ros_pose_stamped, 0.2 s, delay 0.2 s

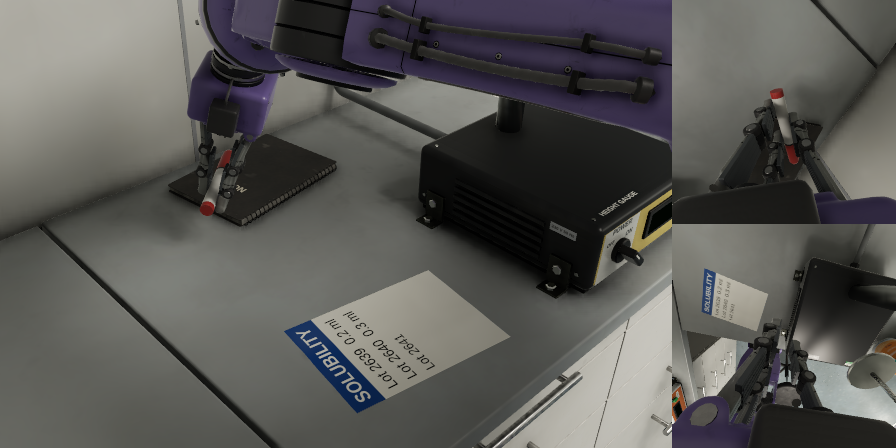R 483 -76 274, 0 0 -100, 0 -100 0, 20. L 760 134 81, 25 10 -96, 72 65 25, 15. Camera 8 606 600, 62 -56 -56, -67 -74 0
right_pose: {position: {x: 0.4829, y: -0.0759, z: 0.2738}, orientation: {x: 1.000, y: -0.001, z: -0.001, w: 0.001}}
right_gripper: {position: 0.0197}
left_pose: {position: {x: 0.7595, y: 0.1340, z: 0.0807}, orientation: {x: 0.407, y: 0.903, z: 0.098, w: 0.092}}
left_gripper: {position: 0.0154}

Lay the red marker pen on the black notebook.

right_pose: {position: {x: 0.4828, y: -0.0758, z: 0.2738}, orientation: {x: 1.000, y: -0.001, z: -0.001, w: 0.000}}
left_pose: {position: {x: 0.7757, y: 0.0830, z: 0.0809}, orientation: {x: 0.576, y: 0.799, z: 0.131, w: 0.111}}
left_gripper: {position: 0.0000}
